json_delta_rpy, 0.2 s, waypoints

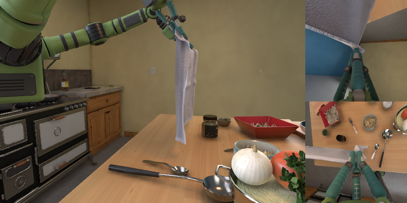R 489 -251 386, 46 -21 -86, -29 -95 8, 5. L 742 6 381, 70 -26 -67, -29 75 -59, 4. Camera 121 -745 271, 48 86 -15, 87 -49 0

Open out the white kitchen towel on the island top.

{"right": {"position": {"x": -0.5, "y": -0.2, "z": 0.3}, "grip": 0.04}, "left": {"position": {"x": 0.1, "y": 0.2, "z": 0.1}, "rotation": {"roll": 0.1, "pitch": -0.2, "yaw": 0.0}, "grip": 0.00}}
